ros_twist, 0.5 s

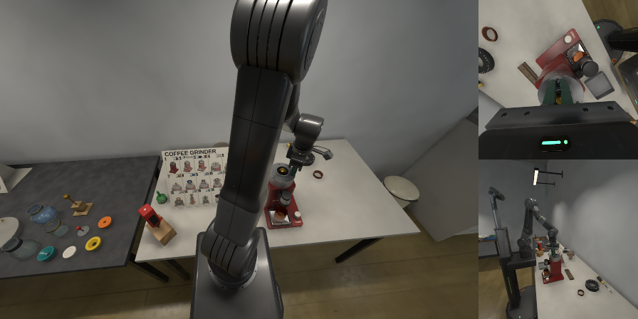R 343 -271 266, 0 0 -100, -85 53 0, 8. Base. Camera -89 -8 817, 69 -6 -72, -8 -100 0

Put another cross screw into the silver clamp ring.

twist: {linear: {x: 0.000, y: -0.002, z: -0.007}, angular: {x: 0.00, y: 0.00, z: 0.00}}
gripper: {position: 0.008}
cmd_vel: {linear: {x: 0.000, y: 0.000}, angular: {z: 0.000}}
